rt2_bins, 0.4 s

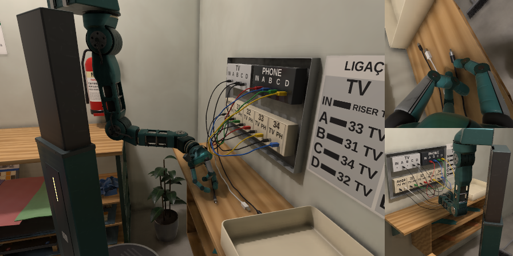R 189 -435 43, -17 -67 -72, 19 70 -69, 30, tips 0 29 107, 18 10 152, -17 10 152. Base. Camera -421 -826 493, 75 60 -30, 63 -78 1

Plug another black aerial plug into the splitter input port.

0 128 128 127 128 128 128 203 128 128 128 128 128 128 128 128 128 128 128 128
